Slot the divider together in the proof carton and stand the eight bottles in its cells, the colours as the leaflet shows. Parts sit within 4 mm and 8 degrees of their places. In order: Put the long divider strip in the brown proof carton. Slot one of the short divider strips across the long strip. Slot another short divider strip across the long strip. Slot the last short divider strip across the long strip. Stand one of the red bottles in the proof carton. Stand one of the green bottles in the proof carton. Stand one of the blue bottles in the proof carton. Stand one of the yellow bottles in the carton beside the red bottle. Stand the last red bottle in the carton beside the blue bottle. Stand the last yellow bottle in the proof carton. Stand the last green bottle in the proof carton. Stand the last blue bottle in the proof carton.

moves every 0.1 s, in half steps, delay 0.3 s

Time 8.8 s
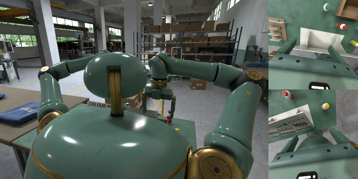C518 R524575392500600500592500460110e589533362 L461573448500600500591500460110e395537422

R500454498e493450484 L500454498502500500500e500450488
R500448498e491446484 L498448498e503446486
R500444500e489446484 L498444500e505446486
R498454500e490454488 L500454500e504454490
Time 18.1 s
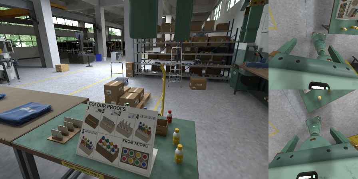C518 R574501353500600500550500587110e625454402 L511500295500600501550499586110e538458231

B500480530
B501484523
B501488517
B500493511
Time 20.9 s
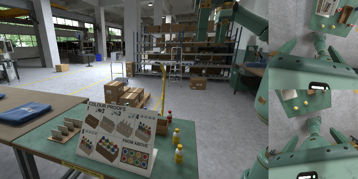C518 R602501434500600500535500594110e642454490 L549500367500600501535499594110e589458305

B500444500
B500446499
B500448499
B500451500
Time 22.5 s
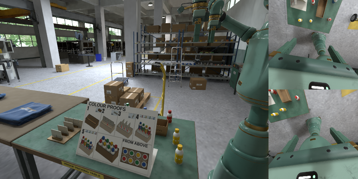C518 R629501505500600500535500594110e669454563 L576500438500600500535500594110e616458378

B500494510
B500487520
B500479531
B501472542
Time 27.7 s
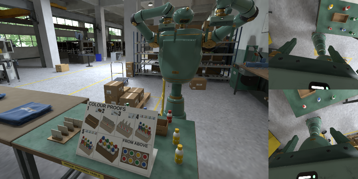C518 R557501527500600500409500541110e504454574 L620500470499600500409499541110e683458504

B519435558
B518438557
B518440554
B517443551
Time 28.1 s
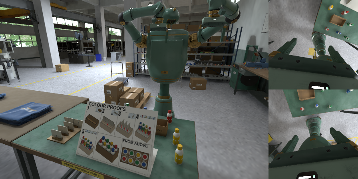C518 R540501523500600500403500524110e480454559 L613500478499600500403499524110e669458523

B516445550
B515448547
B513452542
B512456539
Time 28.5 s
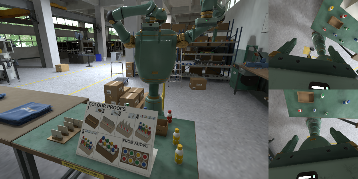C518 R527501517500600500400500507110e461454542 L606500485499600500400499508110e653458538

B511459537
B510463533
B509467529
B507473525
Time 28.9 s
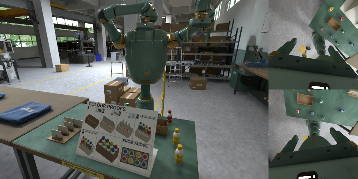C518 R517501510500600500400500495110e448454526 L599500488500600500400500495110e639458548

B506477521
B505481516
B504486512
B502491508
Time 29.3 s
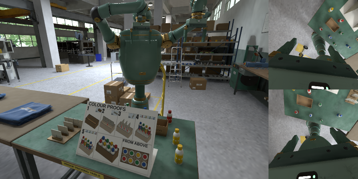C518 R511501505500600500401500486110e440454514 L595500490500600500401500486110e629458554

hold
hold
hold
hold
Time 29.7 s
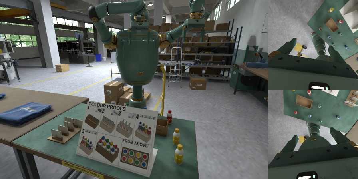C518 R508501503500600500402500483110e437454509 L593500491500600500401500483110e624458556

hold
hold
hold
hold
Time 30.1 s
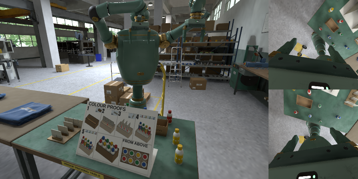C518 R509501503500600500402500483110e437454509 L593500491499600500401499483110e624458556

hold
E487497
E460491
E426483
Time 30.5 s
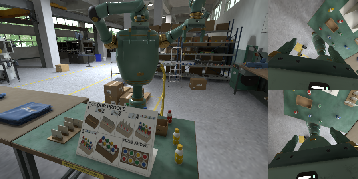C518 R509501503500600500401500483110e437454509 L593500491500600500401499483110e624458556

E395476
E376472
E372471
E384474
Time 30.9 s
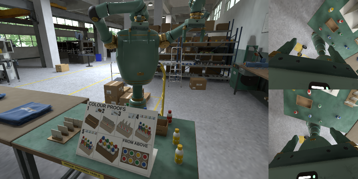C518 R509501503500600500401500483110e437454509 L593500491500600500401500483110e624458556

E411480
E447488
hold
hold
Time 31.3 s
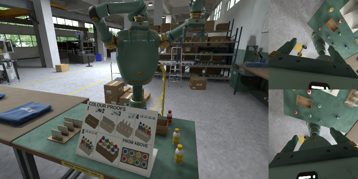C518 R509501503500600500401500483110e437454509 L593500491500600500401499483110e624458556

hold
hold
hold
hold
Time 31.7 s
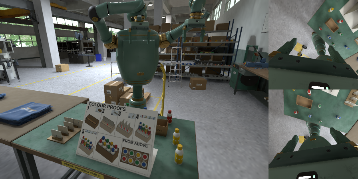C518 R509501503500600500401500483110e437454509 L593500491500600500401499483110e624458556

hold
R500504500 L500504500
R500512500e500512500 L500512500e500512500
R500522500e500522500 L500520500e500522500
R498528500e500530500 L500528502e500530500
R499534502e500536498 L498534500e502536500
R500542502e499540496 L498542500e501542498
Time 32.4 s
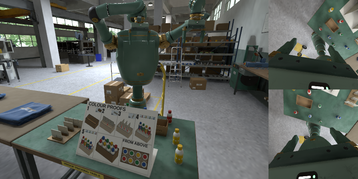C518 R509503503500600500401500483110e437455509 L593502491499600500401499483110e624459556

R500548500e501544494 L500550500e504544499
R500550500e501546494 L502550500e506544499
R500546500e499544494 L500546500e504544499
R500540500e499542496 L499540502e503542497
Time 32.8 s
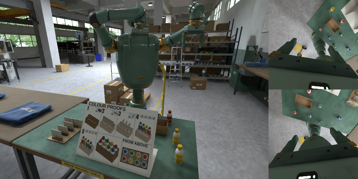C518 R509512503500600500401500483110e437463508 L593510491500600500401500483110e624467555

R499538502e499542496 L500538502e501540498
R499540502e501542494 L500540500e501542498
R500542500e501542494 L500542500e503542497
R500540500e501540494 L500540500e503540497
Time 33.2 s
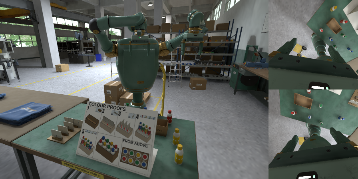C518 R509522503500600500401500483110e437472507 L593521491500600500401500483110e625476555

R500538500e501540494 L500538500e501538498
R500540500e501540494 L499538502e503540497
R499540502e501540494 L499540502e503542497
R498540500e500542492 L500542500e503542495
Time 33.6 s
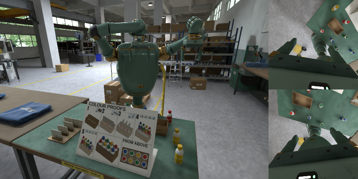C518 R509531503500600500402500483110e437482506 L593530491500600500401500483110e626486554

R500540500e500542492 L500540500e503540495
R500538500e500540492 L500538500e503538497
R500536502e500540492 L500538502e503540495
R500540502e500540492 L500538502e503542495
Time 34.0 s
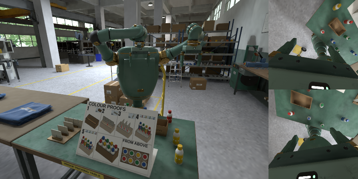C518 R509540503500600500401500483110e437491504 L593539491500600500401500483110e627495554

R500542500e500544490 L500540500e505542495
R498542500502500500500e500544490 L500542500e505542495
R498542500e500544490 L498542500502500500500e505542495
R500540500e502542489 L498540500e505540495
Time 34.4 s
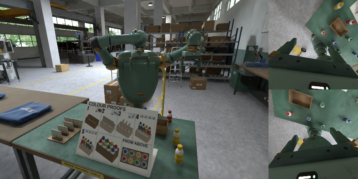C518 R509549503500600500402500483110e437500502 L593548491500600500401500483110e628504553

R500538500e502540489 L500538502e505540497
R500540502e502542489 L500540502e508542498
R500540502e501542487 L500540502e507542496
R498536500e502538489 L498536500e505538497
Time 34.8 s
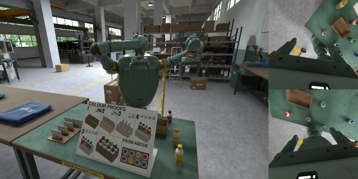C518 R509558502500600501402501483110e437510500 L593557491500600500401500483110e629513552

R498538500e501540487 L498538500e505538497
R499538502e503540487 L499536502e506540499
R500534502e503540489 L500534502e506540499
R500530502e503538489 L500530502e506538499
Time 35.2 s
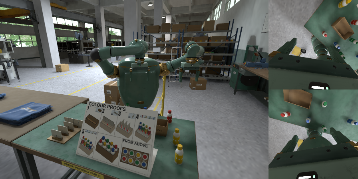C518 R509567503500600501402500483110e437518497 L593566491500600500401500483110e630522551

R499524502498500500500e504532491 L500524502500500500500e504532499
R499516504e502520493 L499514502e502520501
R499508504 L499508504
hold
